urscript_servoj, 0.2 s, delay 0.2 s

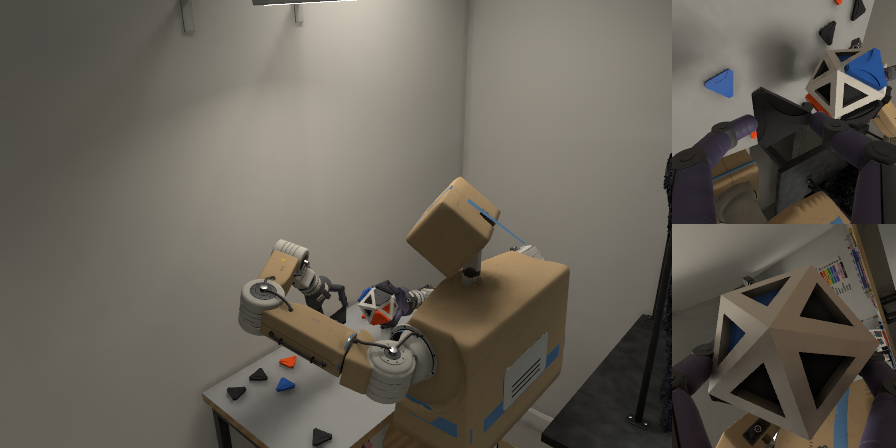R joints 51 48 -90 80 35 60 -70, 419 -144 166, 10 95 30, -49 31 -81, 87, tips 0 -50 146, 0 53 146. L joints 108 22 -93 88 -57 29 -95, 424 19 213, -5 -60 -80, 11 -80 59, 43, tips 0 29 146, 0 -30 146. Torso joints 467. Base. Camera -529 935 1020, 67 -64 -38, -71 -70 -5
servoj([0.8861, 0.8408, -1.5646, 1.4006, 0.6128, 1.0521, -1.2188]) # right
rq_move(80) # right
set_thumb([0.000, -0.050, 0.146]) # right
set_index([0.000, 0.053, 0.146]) # right
servoj([1.8874, 0.3819, -1.6199, 1.5416, -0.9947, 0.5095, -1.6534]) # left
rq_move(169) # left
set_thumb([0.000, 0.029, 0.146]) # left
set_index([0.000, -0.030, 0.146]) # left
set_torso([0.467])
set_base([0.000, 0.000, 0.0000])

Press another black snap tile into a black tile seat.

rq_move(109) # right
set_thumb([0.000, -0.025, 0.144]) # right
set_index([0.000, 0.001, 0.135]) # right
servoj([1.7734, 0.2747, -1.5222, 1.4615, -0.8482, 0.4539, -1.5700]) # left
rq_move(198) # left
set_thumb([0.000, 0.020, 0.144]) # left
set_index([0.000, -0.017, 0.143]) # left
set_base([0.000, 0.000, 0.0001])
